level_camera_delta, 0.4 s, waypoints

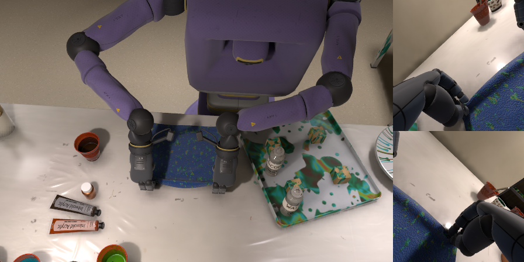R -137 931 447, 1 100 3, -7 3 -100, 0, tips 15 29 104, 26 37 105, 7 37 105. L 65 931 438, -1 100 3, 5 -3 100, 0, tips 17 -25 105, 26 -39 106, 7 -39 106. Camera 949, 0 83 56, 100 0 0

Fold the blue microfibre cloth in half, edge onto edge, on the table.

R497493464497500500500t504523489i500486490m500493496 L498493463497500500500t503471488i500517489m500509495
